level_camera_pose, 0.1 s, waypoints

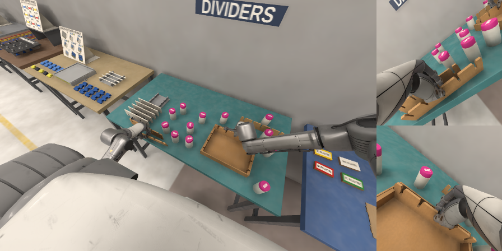R 300 676 426, 1 100 2, 46 -2 89, 1, tips 18 45 133, 26 62 135, 7 62 134, -11 44 71. L -262 680 421, 11 98 18, -49 21 -85, 1, tips 17 -44 134, 25 -62 135, 6 -60 134, -11 -43 71. Base. Camera 734, 0 80 59, 100 0 0
R575669357501600502546498589001t500500500i500500500m500500500r500500500 L434670355511598518451521415001t500500500i500500500m500500500r500500500 B500500500

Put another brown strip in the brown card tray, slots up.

R575669357501600503546497589000t501506498i499494498m500496498r499500500 L435670355511598518451521415000t502490497i499506498m499505497r500500499 B500501500
